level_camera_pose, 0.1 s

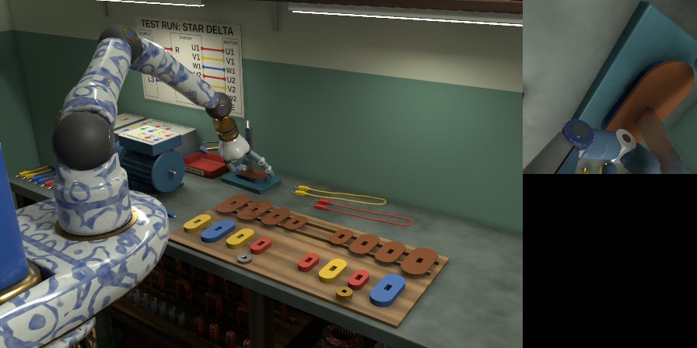R -70 658 1516, 23 94 23, 61 -33 72, 114, tips 0 28 101, 73 42 145, -73 42 146. Base. Camera 693, -1 39 92, 100 3 0
R482664629523594523561467572114t500500500i500500500m500500500 B500500500

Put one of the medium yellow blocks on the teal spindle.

R482660622525594522566467567115t500499497i501500500
